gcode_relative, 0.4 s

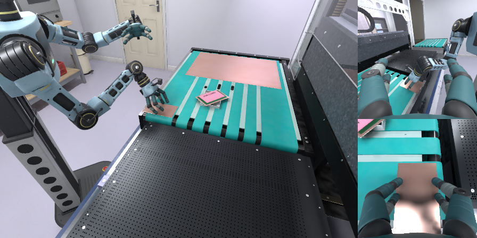R 521 -186 25, 40 -40 -82, -71 -71 0, 55, tips 19 -36 131, 19 36 131, -19 45 131, -19 -47 131. L 509 65 298, -27 -96 -7, -95 28 -11, 112, tips 19 66 131, 19 -66 131, -19 -66 131, -19 66 131. Camera 246 -911 574, 35 69 -64, 89 -45 1

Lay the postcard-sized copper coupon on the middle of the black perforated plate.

T1 G91 G1 X-4.8 Y-30.0 Z20.2 A0.0 B0.0 C-0.3 S55.9
T1 M100 (middle) 0.0 -5.7 -3.3
T1 M100 (ring) 0.0 7.4 -3.3
T2 G91 G1 X0.2 Y-0.1 Z-0.1
